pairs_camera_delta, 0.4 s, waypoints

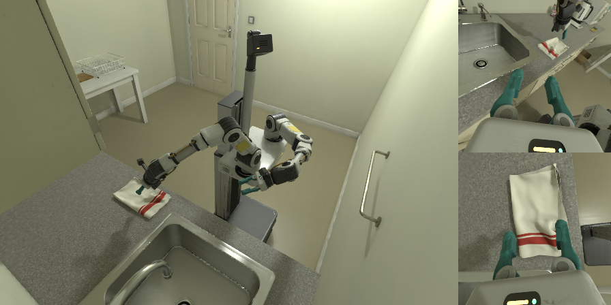R -378 151 1044, -54 45 71, 44 -57 69, 64. L 58 141 949, -94 33 10, -15 -68 72, 36. Camera 1837, 3 -76 -65

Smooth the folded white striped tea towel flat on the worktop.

R: position x=+2 y=+4 z=+7 rotation rx=+2.8 ry=-16.9 rz=-1.2 grip=-16 | L: position x=+0 y=+0 z=+0
